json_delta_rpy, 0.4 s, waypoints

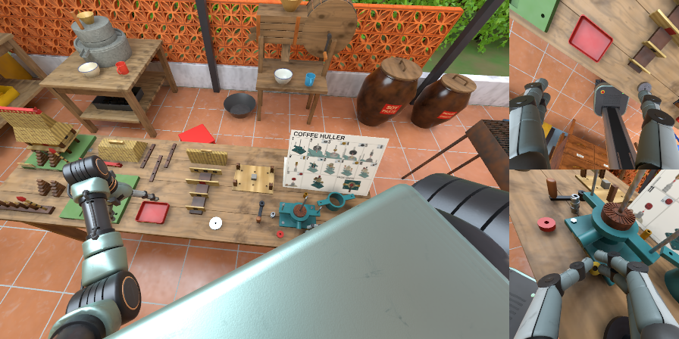R 229 -356 796, 82 20 -54, 40 -87 29, 3, tips 0 -10 145, 12 8 146, -12 13 146. L 545 237 1011, 0 0 -100, 0 -100 0, 126, tips 0 75 145, 12 -74 147, -12 -74 147. Base. Head -26 57. Camera 115 -31 1680, 48 -24 -84, -44 -90 0

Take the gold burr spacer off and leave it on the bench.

{"right": {"position": {"x": -11.6, "y": 6.3, "z": -7.0}, "rotation": {"roll": 0.1, "pitch": 0.1, "yaw": -0.1}, "grip": 0.06, "thumb": {"thumb_x": 0.0, "thumb_y": -3.0, "thumb_z": 0.0}, "index": {"index_x": 0.0, "index_y": 4.0, "index_z": 0.0}, "middle": {"middle_x": 0.0, "middle_y": -0.6, "middle_z": 0.2}}, "left": {"position": {"x": 0.3, "y": -0.3, "z": -0.1}, "rotation": {"roll": 0.1, "pitch": 0.0, "yaw": 0.0}}, "base": {"forward": 0.0, "left": 0.2, "turn_left": 0.0}}
